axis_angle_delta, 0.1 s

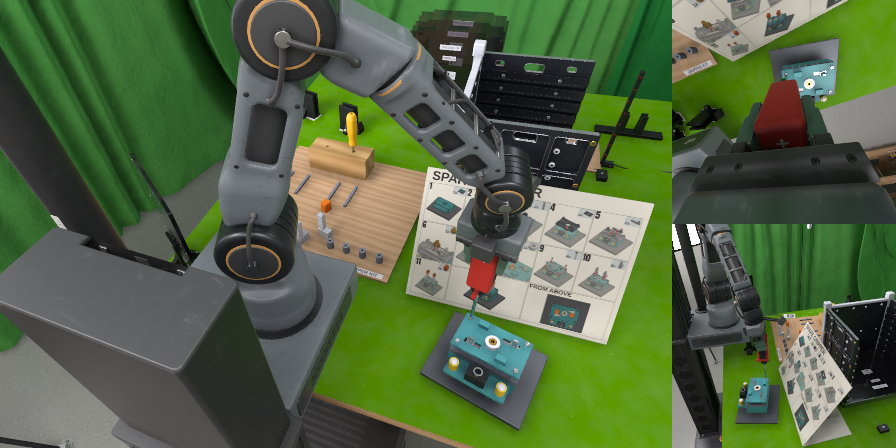R 220 -324 284, 17 -4 -98, -21 -98 0, 42. Base. Camera -291 -300 851, 63 31 -71, 37 -93 -7

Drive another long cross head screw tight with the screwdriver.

position: -3.1 0.7 2.3; rotation: 0.00 0.00 -1.00 1.0; gripper: 3.2
